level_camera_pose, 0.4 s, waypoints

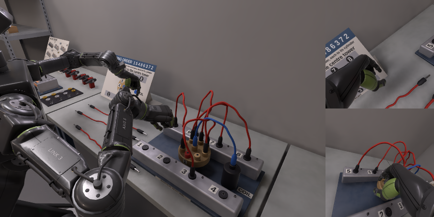R 1 439 619, 21 94 27, 92 -28 26, 13, tips 15 27 124, 15 67 125, 6 43 74, -10 40 66, -22 39 60. L -163 450 929, 6 98 -20, -77 -8 -63, 12, tips 15 -28 125, 15 -67 125, 7 -43 74, -10 -40 66, -21 -39 59. Base. Camera 602, -1 50 86, 100 2 0
R500610405521594527592472526013t500500500i500500500m500500500r500500500l500500500 L459613482506598480423492437012t500500500i500500500m500500500r500500500l500500500 B500500500

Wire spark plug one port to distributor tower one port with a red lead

R499612412523596518589472535013i500499500 L451615490499599489425492434012m499500500l500500499
